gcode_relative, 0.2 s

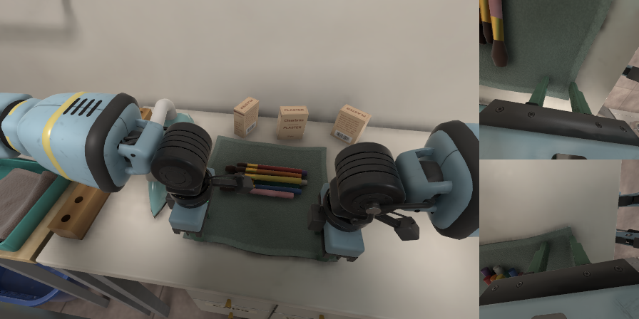R 398 -119 835, 1 0 -100, -100 0 -1, 40. L 400 120 835, 0 0 -100, -100 0 0, 40. Base. Head 9 49. Camera 201 12 1277, 65 10 -75, 15 -99 0

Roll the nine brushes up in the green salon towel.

T1 G91 G1 X0.4 Y0.1 Z-0.1
T2 G91 G1 X0.5 Y0.1 Z0.0 A0.0 B0.0 C0.0 S40.2
